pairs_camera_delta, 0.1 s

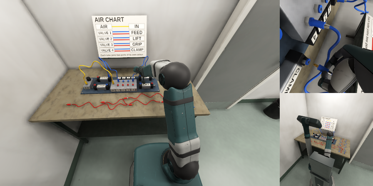R 8 -210 876, 38 -19 91, -89 -34 30, 0, tips 19 35 106, 19 57 107, 7 45 63. Base. Head 0 49. Camera 1473, 0 -66 -75

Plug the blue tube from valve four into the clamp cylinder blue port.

position x=+0 y=+4 z=+6 grip=-1 thumb thumb_x=+3 thumb_y=+21 thumb_z=-14 index index_x=+5 index_y=-21 index_z=-14 middle middle_x=+0 middle_y=+0 middle_z=+0 | base forward=+0 left=+0 turn_left=+0.0 | head pan=-0.1 tilt=+0.0
